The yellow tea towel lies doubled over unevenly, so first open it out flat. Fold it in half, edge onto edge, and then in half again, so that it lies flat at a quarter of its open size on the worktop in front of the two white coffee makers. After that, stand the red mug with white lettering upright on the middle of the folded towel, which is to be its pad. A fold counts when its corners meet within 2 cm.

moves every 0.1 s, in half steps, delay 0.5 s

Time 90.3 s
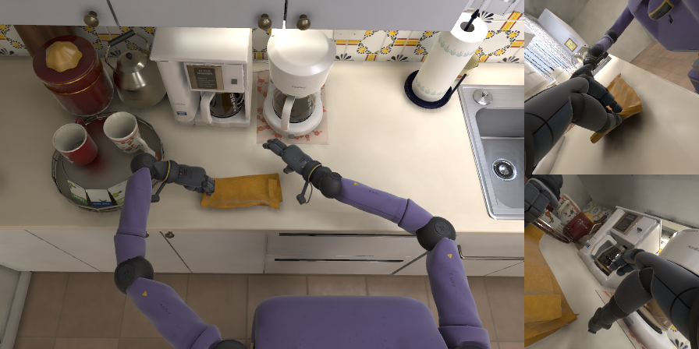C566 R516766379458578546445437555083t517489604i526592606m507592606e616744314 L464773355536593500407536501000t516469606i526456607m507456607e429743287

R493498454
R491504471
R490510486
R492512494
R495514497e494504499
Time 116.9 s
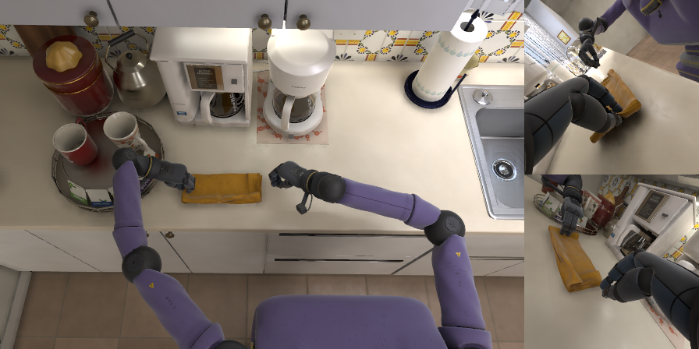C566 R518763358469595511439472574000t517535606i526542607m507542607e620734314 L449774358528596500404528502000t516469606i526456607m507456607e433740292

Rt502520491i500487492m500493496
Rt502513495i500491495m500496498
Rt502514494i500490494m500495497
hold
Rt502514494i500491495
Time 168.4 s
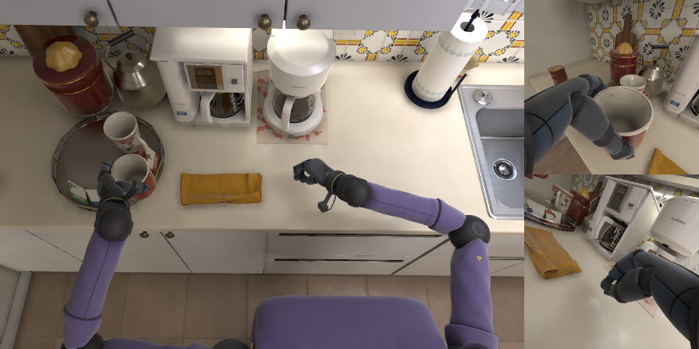C566 R532762361464592516452467581000t517539605i526543606m507543606e633736312 L425727345529578556585506448083t516512603i526414607m507414607e410732244

L595538529500518498500
L588536526500516498500
L573540520500510500500
L554544512502506500500
L536546504
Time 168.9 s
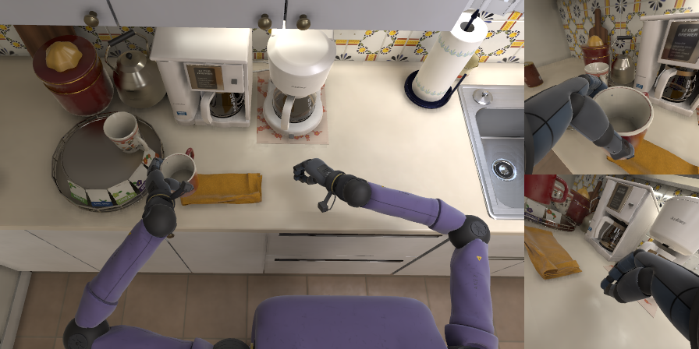C566 R532762361464592516452467581000t517539605i526543606m507543606e633736312 L451737352537578551576506436083t516512603i526414607m507414607e412730253

L522542499
L512524497
hold
hold
hold
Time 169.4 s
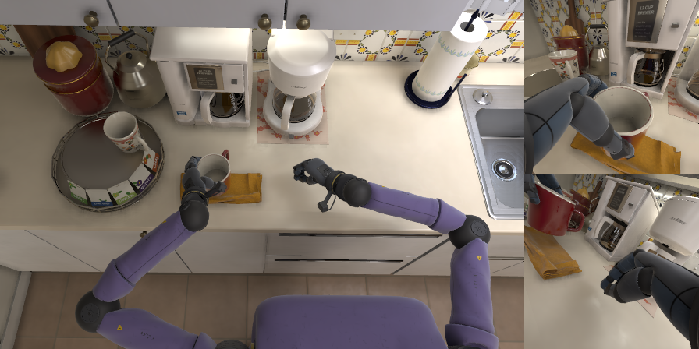C566 R532762361464592516452467581000t517539605i526543606m507543606e633736312 L471749358543577547569506428083t516512603i526414607m507414607e416730265

hold
hold
L500494498
hold
L500496498
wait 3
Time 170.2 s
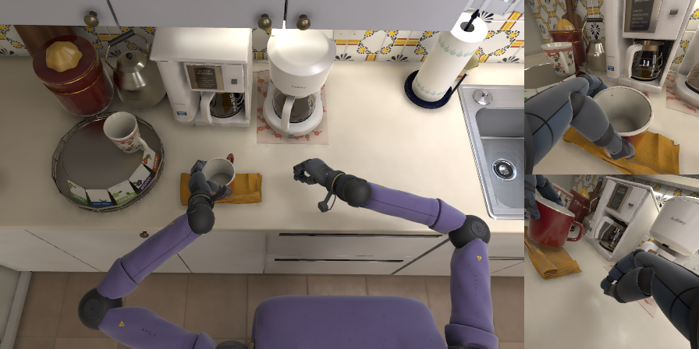C566 R532762361464592516452467581000t517539605i526543606m507543606e633736312 L473754358543577547569506428083t516512603i526414607m507414607e416731267

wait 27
L504510499499500496500
L506524501499500494500e501504504
L504524501499500494500e501504504
L504514499e501504504
L503512497e503502505
L501510498
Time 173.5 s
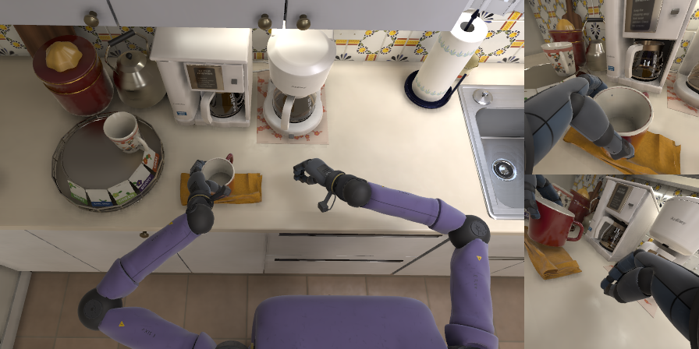C566 R532762361464592516452467581000t517539605i526543606m507543606e633736312 L472754358543577547569506428083t516512603i526414607m507414607e416732266

L501506498
hold
hold
hold
hold
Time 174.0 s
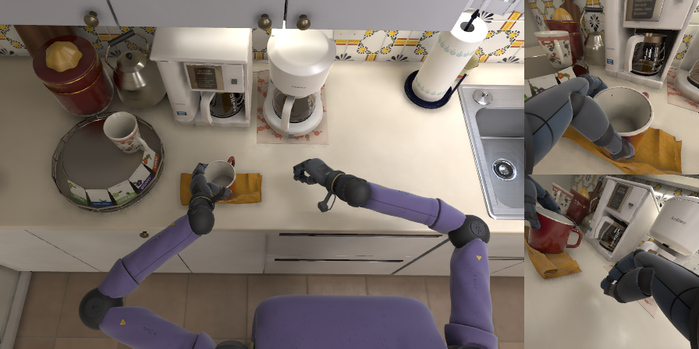C566 R532762361464592516452467581000t517539605i526543606m507543606e633736312 L473761358545576546569502428083t516512603i526414607m507414607e416733267

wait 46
Rt502516493i500489494m500495497 L501498498t499492502i500518501m500509501
Rt501504498i500499498m500504500 Lt500498501i500506501m500503501
Rt500481502i500519502m500520502 Lt500501499i500499500m500499500
Rt500470502i500530501m500531501 Lt501503498i500497500m500497500
Rt500466501m500527500 Lt499504498i500496500m500496500
Rt500476499i500519498 Lt501512493i500479488m500483491
Ri500509499m500509499 Lt504518484i500478486m500480488
Lt501515485i500483488
